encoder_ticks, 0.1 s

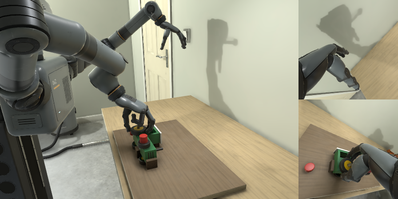R joints 128 78 -116 137 -107 66 -81, 416 -133 93, 0 0 -100, 98 -21 0, 53, tips 16 12 123, 27 81 125, 6 81 125, -13 42 57. L joints 78 76 -36 73 -101 90 -167, 626 324 330, 0 0 -100, -100 0 0, 96, tips 17 13 122, 29 -106 123, 6 -107 125, -18 -107 121. Torso joints 538. Camera 427 -826 428, 5 95 -32, 100 -7 -5
3505,2936,724,3612,831,2804,1122,53,16,12,123,27,81,125,6,81,125,-13,42,57,2935,2910,1635,2877,895,3068,146,96,17,13,122,29,-106,123,6,-107,125,-18,-107,121,538

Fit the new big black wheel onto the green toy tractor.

3521,2951,735,3610,859,2817,1099,56,16,10,123,27,83,124,6,83,125,-13,41,58,2935,2911,1635,2879,895,3069,147,96,17,13,122,29,-106,124,6,-107,125,-18,-107,121,538
